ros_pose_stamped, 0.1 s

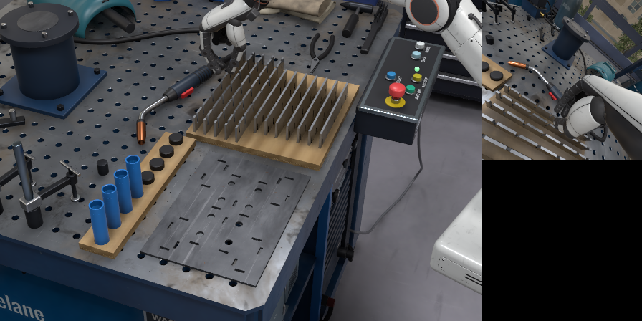R 862 9 103, -5 -1 -100, 95 30 -6, 9, tips 22 51 176, 33 82 178, 9 82 178, -14 57 93, -31 55 84. Base. Camera -189 1246 1129, 49 -60 -63, -78 -63 0
pose: {position: {x: 0.8624, y: 0.0086, z: 0.1029}, orientation: {x: -0.591, y: -0.806, z: 0.021, w: 0.018}}
gripper: {position: 0.0095}
thumb: {thumb_x: 0.0216, thumb_y: 0.0508, thumb_z: 0.1761}
index: {index_x: 0.0334, index_y: 0.0815, index_z: 0.1777}
middle: {middle_x: 0.0085, middle_y: 0.0817, middle_z: 0.1775}
ring: {ring_x: -0.0142, ring_y: 0.0568, ring_z: 0.0929}
little: {little_x: -0.0306, little_y: 0.0550, little_z: 0.0843}
base: {forward: 0.0000, left: 0.0000, turn_left: 0.000}

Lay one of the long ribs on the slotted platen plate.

pose: {position: {x: 0.8648, y: 0.0094, z: 0.0968}, orientation: {x: -0.592, y: -0.806, z: 0.016, w: 0.013}}
gripper: {position: 0.0106}
thumb: {thumb_x: 0.0208, thumb_y: 0.0504, thumb_z: 0.1764}
index: {index_x: 0.0336, index_y: 0.0829, index_z: 0.1782}
middle: {middle_x: 0.0085, middle_y: 0.0824, middle_z: 0.1779}
ring: {ring_x: -0.0142, ring_y: 0.0569, ring_z: 0.0944}
little: {little_x: -0.0303, little_y: 0.0548, little_z: 0.0846}
base: {forward: -0.0002, left: -0.0001, turn_left: 0.000}
